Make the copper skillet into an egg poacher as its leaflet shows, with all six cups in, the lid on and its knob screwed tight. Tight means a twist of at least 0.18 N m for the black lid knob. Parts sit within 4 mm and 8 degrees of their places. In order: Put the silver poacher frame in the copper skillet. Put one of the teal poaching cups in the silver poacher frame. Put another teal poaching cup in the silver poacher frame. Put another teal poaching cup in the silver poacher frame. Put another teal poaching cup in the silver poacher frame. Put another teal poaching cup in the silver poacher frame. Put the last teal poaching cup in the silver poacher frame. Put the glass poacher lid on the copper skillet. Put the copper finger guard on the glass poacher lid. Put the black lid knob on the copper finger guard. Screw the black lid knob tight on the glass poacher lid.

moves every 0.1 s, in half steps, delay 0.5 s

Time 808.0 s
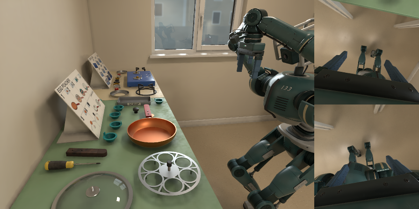C523 R622549523501600501491500600110e633530588 L593549448500600500491500600110e638530398

hold
R500496500 L500496500
R500486500e500486500 L500484500e500486500
R500470500e500468500 L500470500e500468500
R500458500e500458500 L500458500e500458500
R500450500e500456497 L500450500e500456503
R500450500e500456497 L500452500e499456504
R500454500e500458497 L500454500e500458503
R500458500e500458500 L500458500e500458500
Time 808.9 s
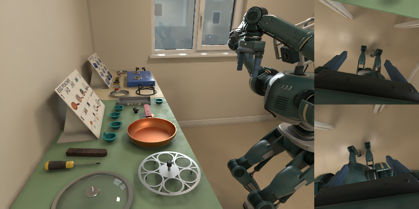C523 R622547523501600501491499600110e633529588 L593547448500600500491500600110e638528398

R500460500e500458500 L500460500e500458500
R500460500e500460500 L500460500e500460500
R500462500e500460500 L500462500e500462500
R500462500e500460500 L500462500e500460500
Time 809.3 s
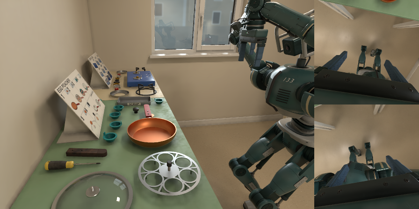C523 R622536523501600500491500600110e633519588 L593536447500600500491500600110e638519399

R500460500e500460500 L500460500e500460500
R500464500e499462501 L500462500e500460497
R500474500e500464506 L500474500e500464494
R500488500e500478506 L500488500e500480494
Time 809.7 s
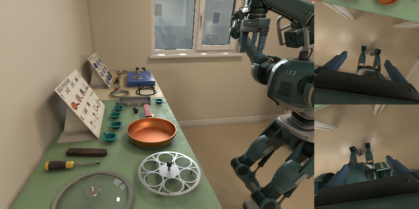C523 R622527523501600501491500600110e633510588 L593527447500600500491500600110e638510399

hold
hold
R500498500
hold
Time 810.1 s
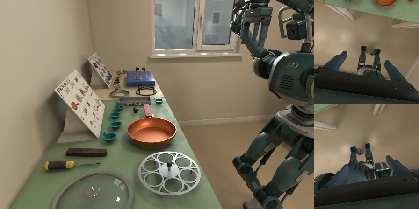C523 R622519523501600501491500600110e633501588 L593519448499600500491500600110e638501399

hold
B503500500
B511500501
B520500501
B529501502
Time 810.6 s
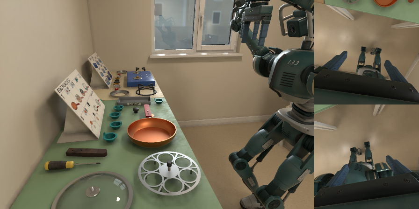C523 R622518523501600501491500600110e633499588 L593518448500600500491500600110e638498398

B537501502
B545501503
B551500503
B557501504
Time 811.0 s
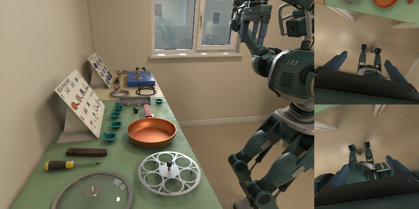C523 R620518523500600500490500600110e631499588 L591518447499600500491500600110e636498398

B561501504
B565501504
B567501504
B569501505
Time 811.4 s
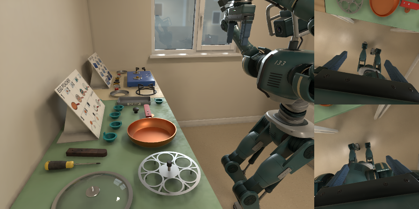C523 R602518520500600501490500599110e615499586 L573518444499600500491500600110e622498396

B569501505
B567501504
L500500500 B565502504
B562501504
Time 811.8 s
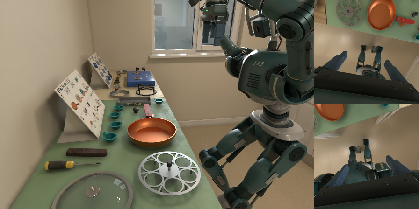C523 R574518517501600501488500599110e587499582 L546518440499600500489500599110e596498392

B557501504
B551501504
B545501503
B538500502
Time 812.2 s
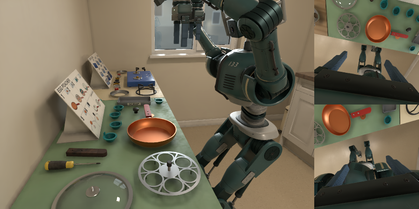C523 R544518512501600501487500599110e556499578 L517518435500600500488500599110e568498388

B530500502
B521500501
B512501501
hold
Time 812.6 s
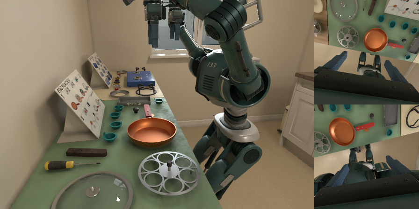C523 R519518507501600501486500599110e530499573 L493518430500600500487500599110e543498383

hold
hold
hold
hold
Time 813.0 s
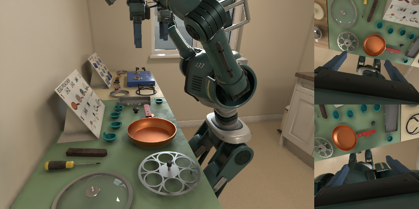C523 R507518505501600501485500599110e515499571 L481518428500600500486500599110e530498381

hold
hold
L507520493500500500460e516498485
L515546481500500500460e529506467
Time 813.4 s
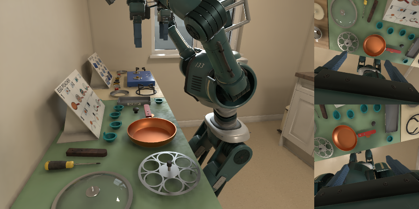C523 R507518505501600501485500599110e514499571 L482518428499600500486500599110e530498381

L523578464500500500460e531526441
L528602452500500500460e530546424
L529610448500500500460e533554424
L531606449500500500461e533556432
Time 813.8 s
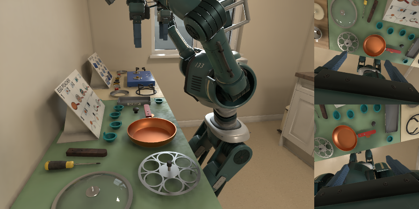C523 R507518505501600501485500599110e514499571 L482518428499600500486500599110e530498381

L534608452e535560437
L535612454e536564441
L534612452e538566448
L532612454e541568453
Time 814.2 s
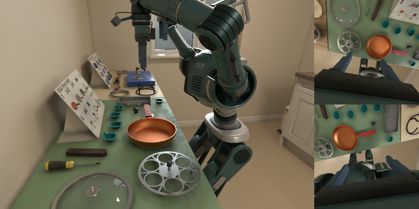C523 R507518505501600501485500599110e514499571 L487537419499600500486500599077e536504369

L532610454e541576456
L532608454e544576462
L532606454
L534602455
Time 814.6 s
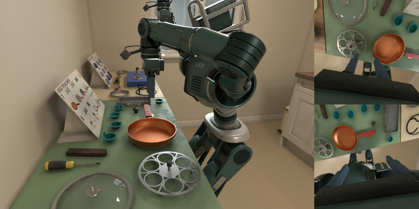C523 R507518505501600500485500599110e514499571 L494562409499600500486500599042e544517355

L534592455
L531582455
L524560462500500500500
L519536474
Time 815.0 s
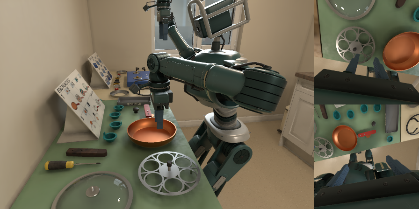C523 R507518505501600501485500599110e514498571 L502586399499600500486500599042e553533345

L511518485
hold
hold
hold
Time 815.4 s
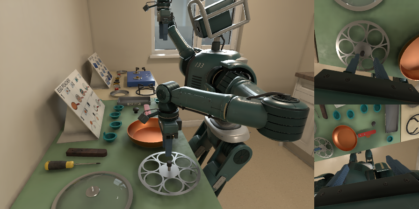C523 R507518505501600501485500599110e514499571 L509606389499600500486500599042e566547341

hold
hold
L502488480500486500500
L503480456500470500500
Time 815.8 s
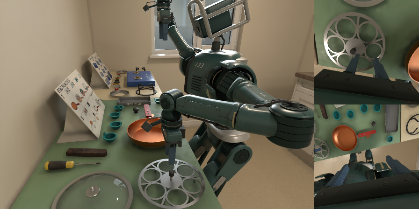C523 R507518505501600501485500599110e514498571 L510609386499600500486500599042e571551341

L506490429500458500500
L507504413500454500500
L508516428501468499500e538530509
L504518455500486500500e526522505
